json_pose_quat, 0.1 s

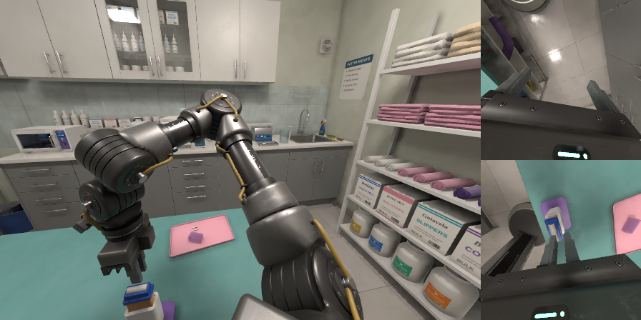R 410 -212 193, 0 0 -100, 60 -80 0, 15. L 445 443 263, 0 0 -100, 0 100 0, 110. Base. Head -64 20. Camera 90 -82 558, 41 -85 -34, -90 -44 0
{"right": {"position": [0.410, -0.212, 0.193], "rotation": [0.000, 0.949, 0.315, 0.002], "gripper": 0.015}, "left": {"position": [0.445, 0.443, 0.263], "rotation": [0.001, 0.001, 1.000, -0.001], "gripper": 0.110}, "base": [0.000, 0.000, 0.000], "head": [-1.120, 0.349]}

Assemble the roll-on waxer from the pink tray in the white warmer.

{"right": {"position": [0.423, -0.257, 0.194], "rotation": [0.001, 0.957, 0.290, 0.002], "gripper": 0.019}, "left": {"position": [0.445, 0.442, 0.263], "rotation": [0.001, 0.001, 1.000, 0.000]}, "head": [-1.118, 0.350]}
